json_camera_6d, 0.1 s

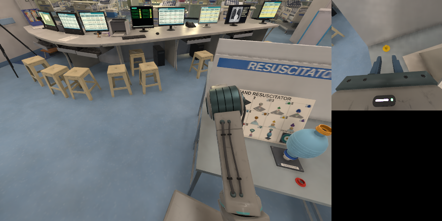R 364 -57 941, 35 5 94, 87 35 -34, 30. Base. Camera 735, 0 -72 -69
{"arm": {"position": [0.364, -0.057, 0.941], "rotation": [0.347, -0.935, -0.079, 0.871, 0.352, -0.344], "gripper": 0.030}, "base": [0.000, 0.000, 0.000]}

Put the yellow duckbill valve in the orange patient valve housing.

{"arm": {"position": [0.381, -0.055, 0.989], "rotation": [0.314, -0.945, -0.087, 0.891, 0.326, -0.316], "gripper": 0.030}, "base": [0.000, 0.000, 0.000]}
